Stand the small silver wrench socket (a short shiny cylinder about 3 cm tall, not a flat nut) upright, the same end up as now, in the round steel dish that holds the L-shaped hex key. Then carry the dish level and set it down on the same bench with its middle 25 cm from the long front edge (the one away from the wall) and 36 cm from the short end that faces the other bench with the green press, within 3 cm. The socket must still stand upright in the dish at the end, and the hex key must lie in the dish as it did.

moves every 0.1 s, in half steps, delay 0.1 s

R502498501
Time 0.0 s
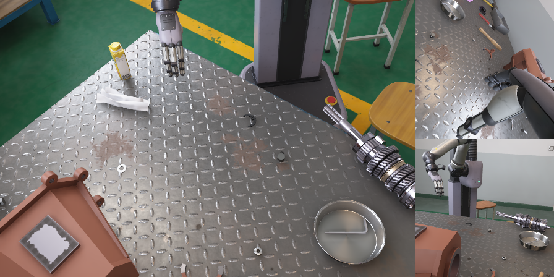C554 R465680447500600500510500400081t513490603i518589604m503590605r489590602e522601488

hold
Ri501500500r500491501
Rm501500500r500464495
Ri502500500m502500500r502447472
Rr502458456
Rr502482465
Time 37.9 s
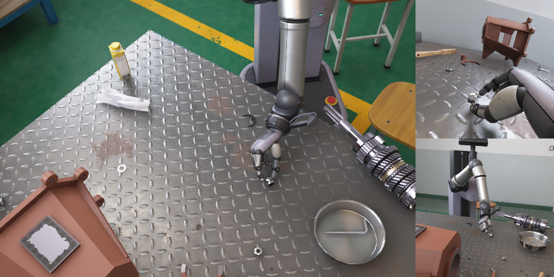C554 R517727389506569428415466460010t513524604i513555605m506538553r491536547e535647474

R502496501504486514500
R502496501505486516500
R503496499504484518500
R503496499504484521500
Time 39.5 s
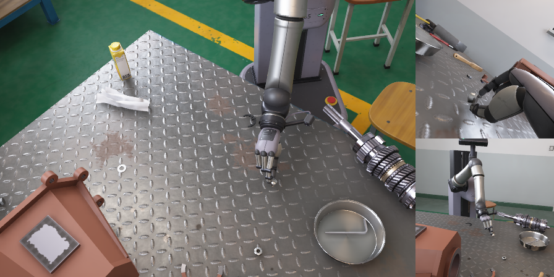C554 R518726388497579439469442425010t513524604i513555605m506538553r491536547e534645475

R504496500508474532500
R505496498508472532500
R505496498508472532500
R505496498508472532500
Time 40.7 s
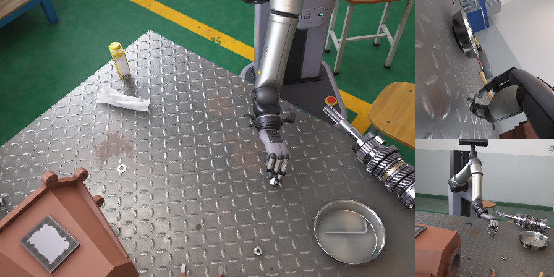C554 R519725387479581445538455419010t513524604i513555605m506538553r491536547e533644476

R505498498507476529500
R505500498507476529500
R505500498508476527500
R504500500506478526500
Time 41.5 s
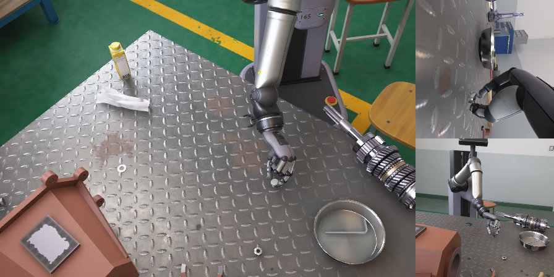C554 R520726386469577444568477431010t513524604i513555605m506538553r491536547e532644476

R503500502504482521500
R502498501505484519500
R502498501505486516500
R503498499503488515500
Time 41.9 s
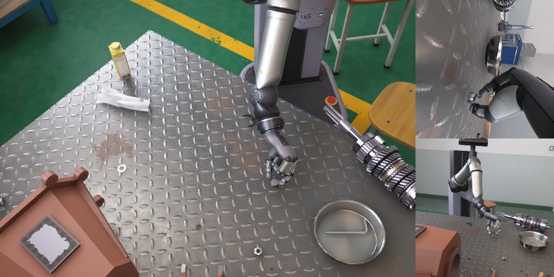C554 R520726386465574443578489439010t513524604i513555605m506538553r491536547e531643476

R503498499502488513500t499507499i501492498
R504498500502490513500
R502498501503492511500
R502500501502494508500
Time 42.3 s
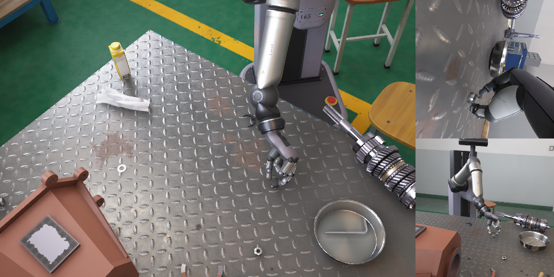C554 R521726386463573442583497444010t512524604i513555605m506538553r491536547e531643476

R502500501502494505500
hold
hold
Rt501506498i501493498
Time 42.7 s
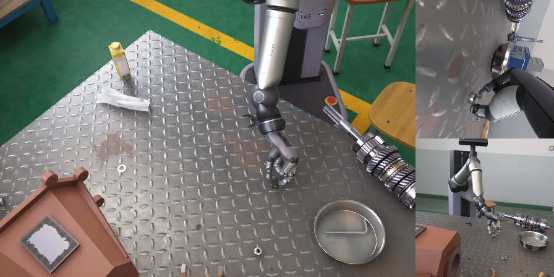C554 R521726386463572441584500446010t512524604i513555605m506538553r491536547e530643476

Rm500500501r500500501
hold
Rt501507498i501493498
hold
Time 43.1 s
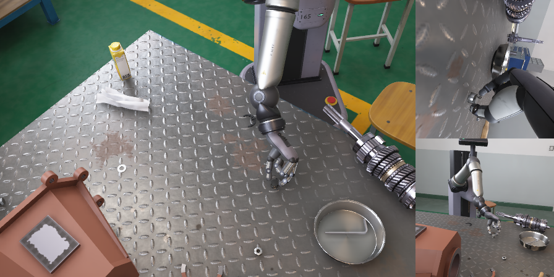C554 R521726386463572441584500446011t512523604i513555605m506538553r491536547e530643476

R503498499m500500499
R505496498r500500499
R513498493
R520498488
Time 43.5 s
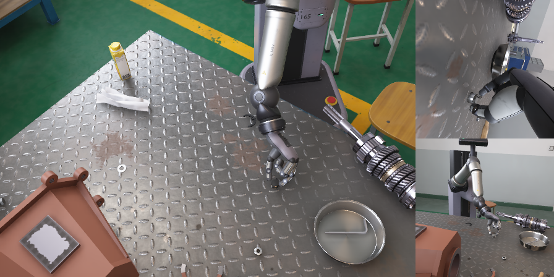C554 R521726386463572441584500446010t513523604i513555605m506538553r491536547e530643476

R528498483
R532498479
R536496477499500502500
R540494474
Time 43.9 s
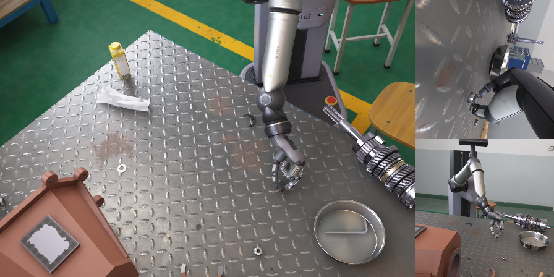C554 R525726383463572441584500446010t513523604i513555605m506538553r491536547e532645475

R541494472
R541492472
R538494473
R533492477
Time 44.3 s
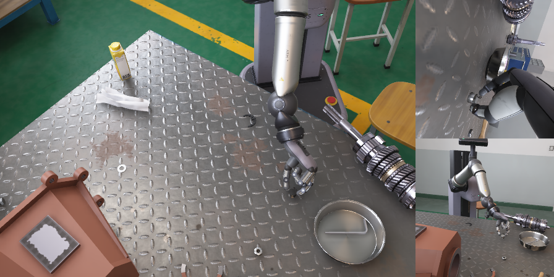C554 R532725378462572441584500446010t513523604i513555605m506538553r491536547e533647473

R527494481
R518494487
R513494493
R506496497
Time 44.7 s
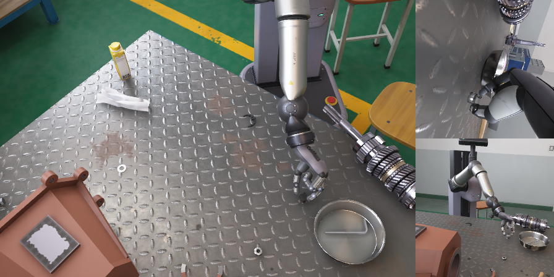C554 R536725374462572441584500446010t513523604i513555605m506538553r491536547e532649472

hold
R502498501
hold
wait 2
R502496501
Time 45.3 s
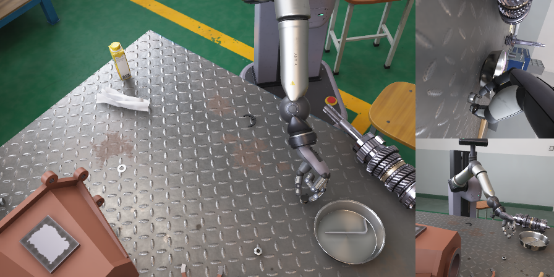C554 R537724374463572441584500446010t513523604i513555605m506538553r491536547e532649472

R502492501
R504486500
R505480498
R509476496
R514472492e466494499
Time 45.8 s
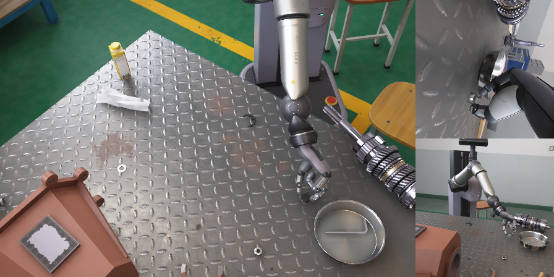C554 R537723374463572441584500446010t513523604i513555605m506538553r491536547e531648472

R521472487e463498496
R524472481e487504495
R529474477e531512497
R532478475e566522500
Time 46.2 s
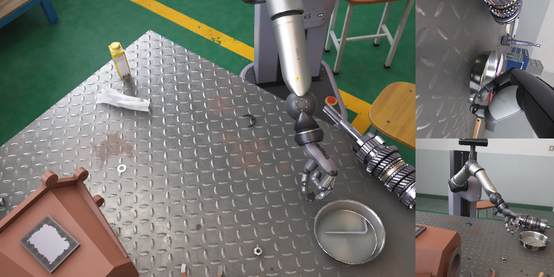C554 R541718371463572441584500446010t513523604i513555605m506538553r491536547e528648471

R538482473e578530500
R541486472e571538496
R542490473e558542494
R544494474e546546491
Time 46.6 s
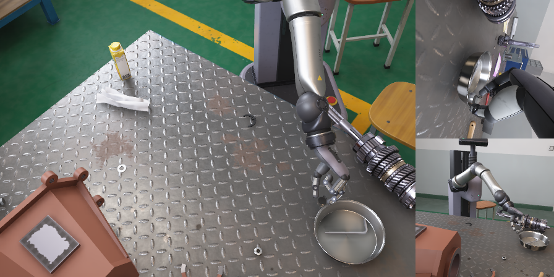C554 R546716367462572441584500446010t513523604i513555605m506538553r491536547e537652471

R542498473e534548489
R540504474e524548486
R536510477
R532514479
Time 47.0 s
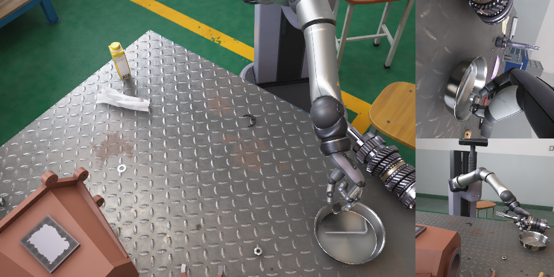C554 R553715362462572441584500446010t513523604i513555605m506538553r491536547e544660469

R528520483
R524522486
R517522491
R510520494
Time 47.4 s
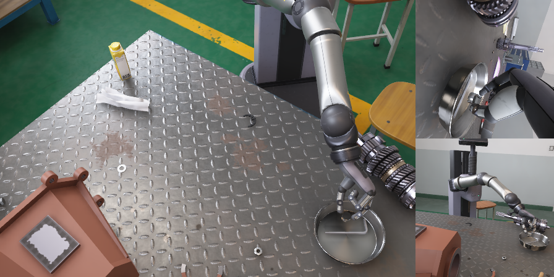C554 R558719359462572441584500446010t513523604i513555605m506538553r491536547e546670467

R504516497
R503510499
hold
hold
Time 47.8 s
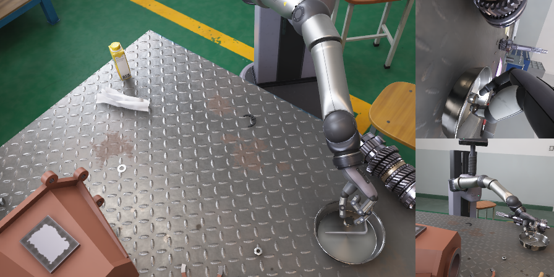C554 R559722358463572441584500446010t513523604i513555605m506538553r491536547e546672466

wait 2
R501500503
R501502503
R499506502
R500508500
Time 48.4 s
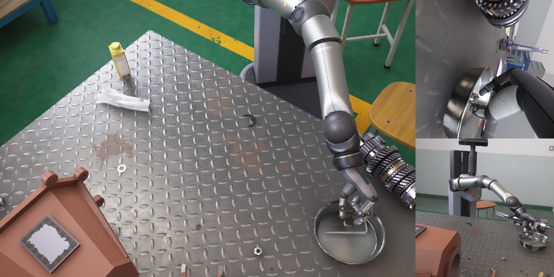C554 R559723358463572441584500446010t513523604i513555605m506538553r491536547e546672466

R500510500
R502508501
R501508503
R501506503
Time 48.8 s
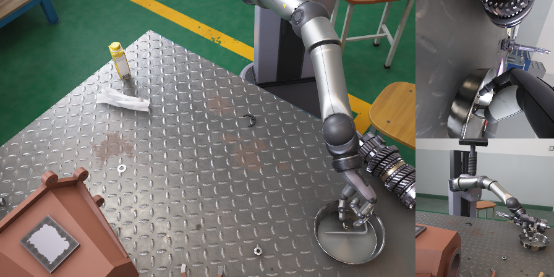C554 R559725358463572441584500446010t513523604i513555605m506538553r491536547e546673466

hold
hold
hold
R500500500
R500498500
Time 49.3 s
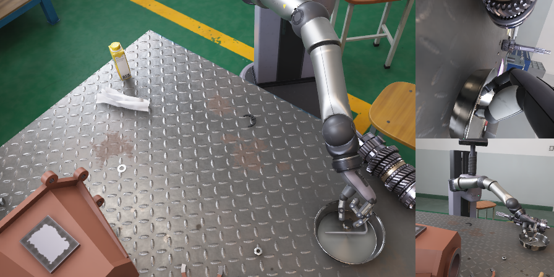C554 R559725358463571441584500446010t512523604i513555605m506538553r491536547e546673466

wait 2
Rt500506499i501494499
Rt500502500i500498500
Rt500499500i500501500
Rt500498500i500502500
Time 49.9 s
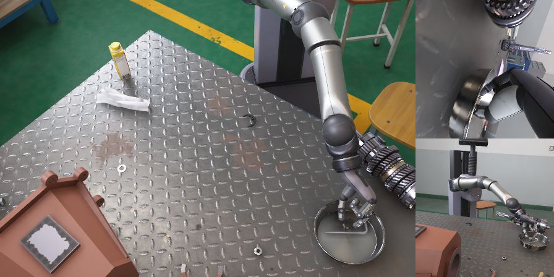C554 R559725358463572441584500446011t512523604i512556605m506538553r491536547e546673466

Rt500497500i500503500
Rt500496500i500504500
R501496503m500500502r500499502
Rm500500505r500499504
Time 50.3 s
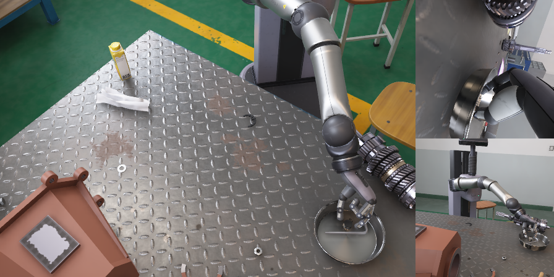C554 R559725358463572441584500446018t512519604i512560605m506537553r491536547e546673466

Rt501498500i500502500m500498506r501498505
Rm500499506r501499505
Rm500500505r500499505
Rr500500503
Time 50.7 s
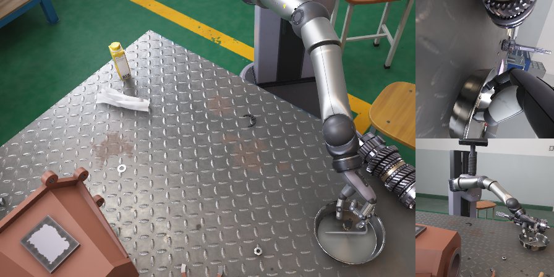C554 R559725358463572441584500446019t513517604i512562605m506536560r492534553e546673466

Rr500500502
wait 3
R500496500
R500494500
R499490502
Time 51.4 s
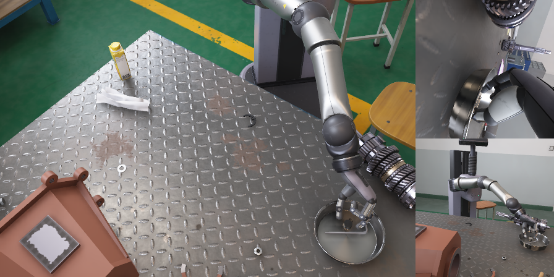C554 R559725358462572441584500446020t513517604i512562605m506537562r492534555e546673466

R501488503
R501484503
R501482503
R498480503499500497500
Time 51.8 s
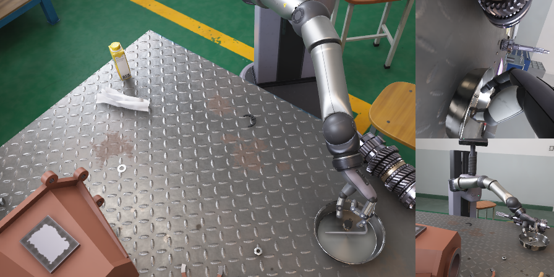C554 R559723358463572441584500446020t513517604i512562605m506537562r492534555e546672466

R498478503499502493500
R498478503500504488500
R498476503499506486500
R497476505499508481500
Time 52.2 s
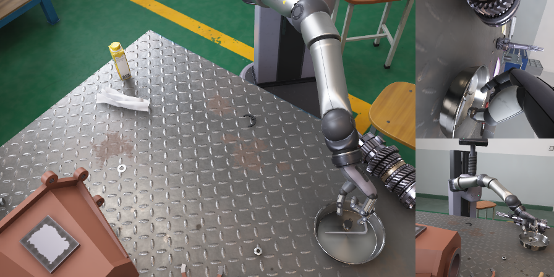C554 R559720358466573442583495445020t513517604i512562605m506537562r492534555e546669467

R496476507498510478500
R495474509498510474500
R491476511497512473500
R490478513496512470500e451452502
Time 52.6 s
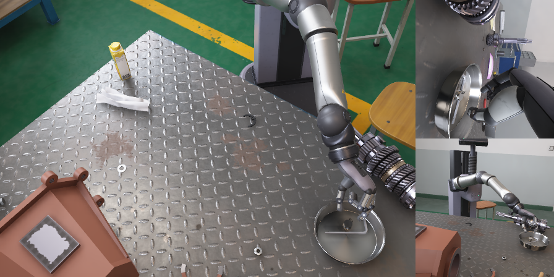C554 R558716359472577443579485441020t513517604i512562605m506537562r492534555e544665467

R490482515497512473500e438454500
R492482514497510473500e430462498
R494486515499508477500e436472499
R494490519498510474500e485474510
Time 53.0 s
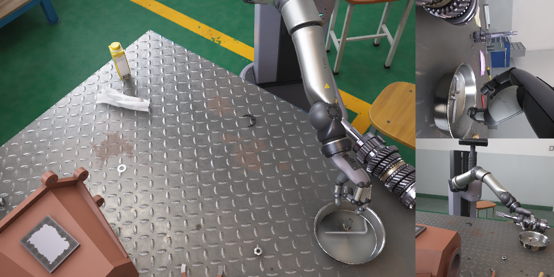C554 R557714361480579442571471436020t513517604i512562605m506537562r492534555e535657467

R490490522498512471500e525476521
R487490523495514468500e548478524
R484488521494516465500e540484522
R482494520497516464500e523486515
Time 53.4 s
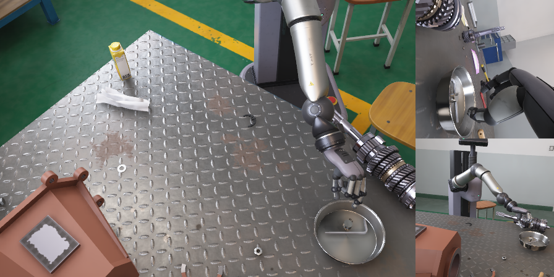C554 R555712365492581442559457432020t513517604i512562605m506537562r492534555e537653471

R484498521497514464500e508488511
R485502519496514466500e501488507
R487504520497514469500e493490505
R489504517496514470500e487490502
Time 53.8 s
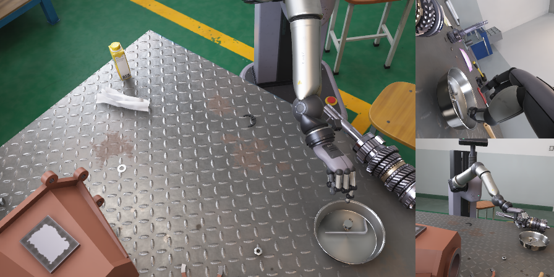C554 R553713368502581441545447428020t513517604i512562605m506537562r492534555e538651472

R490506517498512471500
R492510514498510474500
R494510510498508478500
R498510508499508481500
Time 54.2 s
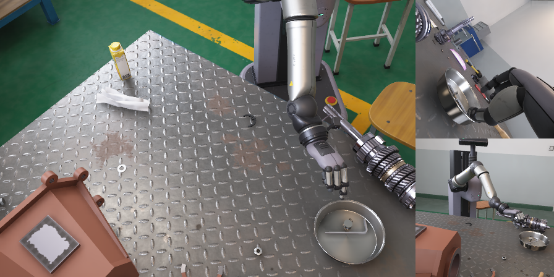C554 R552714370512579439529439427020t513517604i512562605m506537562r492534555e536650472

R498508508498506483500
R499506506498504487500
R498504503499504493500
R500502500
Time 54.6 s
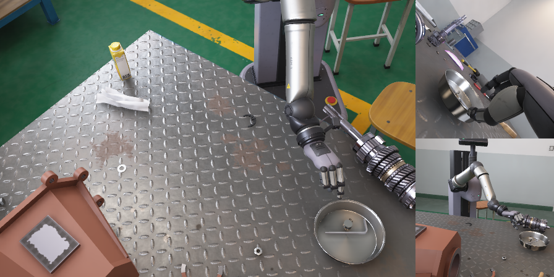C554 R551715371517577438522436426020t513517604i512562605m506537562r492534555e535650472

hold
R502498501
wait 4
Rt500497501i501504501m499500503
Rt500490502i502512502m499502517
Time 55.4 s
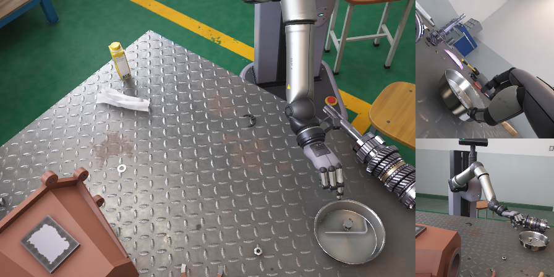C554 R551716371516577438521436426020t513517604i512562605m506537562r492534555e536650472

Rt500481501i505521501m498518535
Rt500478498i505520498m500540538
Rt500483497i505514497m501549524
Rm502530508
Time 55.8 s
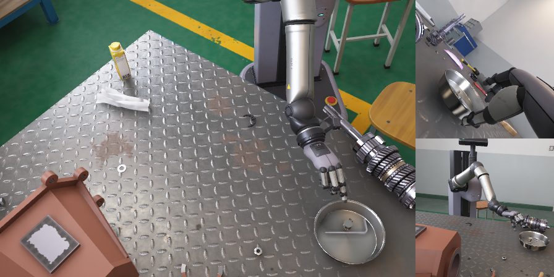C554 R551716371516577438521436426057t513499606i517583606m504553598r492534555e536650472

Rm501517500
Rm500507499
hold
hold
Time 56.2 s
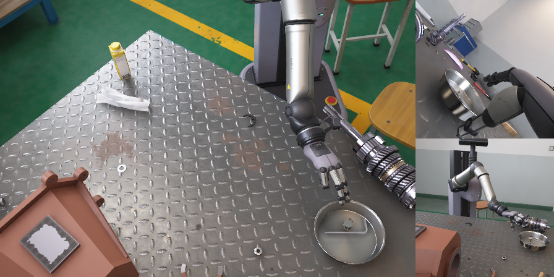C554 R551716371516577438521436426081t513490603i519587605m505588606r492534555e536650472

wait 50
Rt500511501i500493500m500493500
Rt500517501i500488500m500488500
Ri500489500m500488500
Rt500512500i501489500m500488500
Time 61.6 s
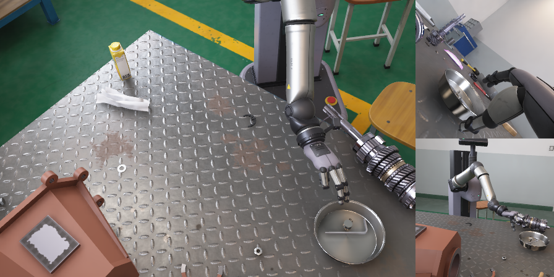C554 R551716371516577438521436426064t513502604i519578605m505580605r492534555e536650472

Rt500514500i501488500m500488500
Rt500515500i500488500m500488500
Rt500512500i500488500m500488500
Rt500503500i500490500m500488500
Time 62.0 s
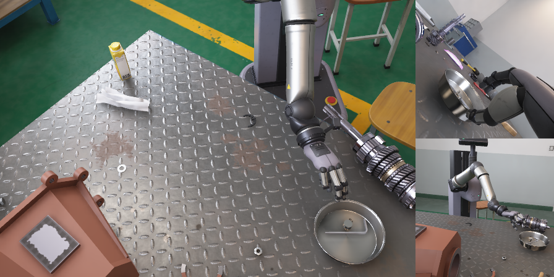C554 R551716371516577438521436426034t513518604i520564605m505566605r492534555e536650472

Rt500502500i500495500m500495500
Rm500498500
Rt500507499i499496499m500497499r500500499
Rt500501500i500498500m500498500r500500501
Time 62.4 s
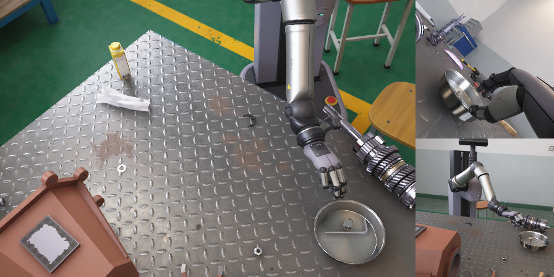C554 R551716371516577438521436426021t513523604i520556605m505557605r492534555e536650472

Rt500505499i500497499m500497499r500501500
Rt500499500i500501500m500499500r500500501
hold
R501500503
R500502500
R500504500r500500499
R501502498498500499500
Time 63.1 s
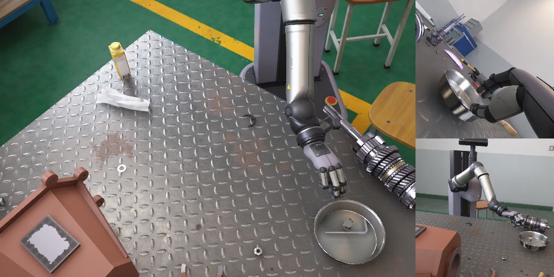C554 R551716371516577438521436426019t513524604i520555605m505555605r492534556e536651472

R502502501
R502504501
R504504500
R503506499
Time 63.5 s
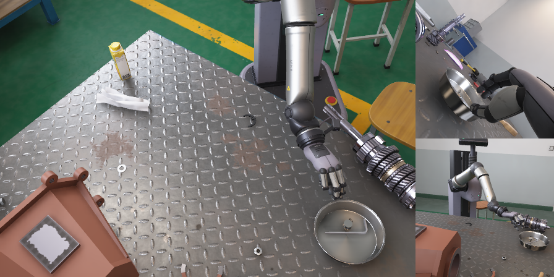C554 R551717371517577438521436426019t513524604i520555605m505555605r492534555e536651471

R503506499
R503506499
R503504499
R503504499
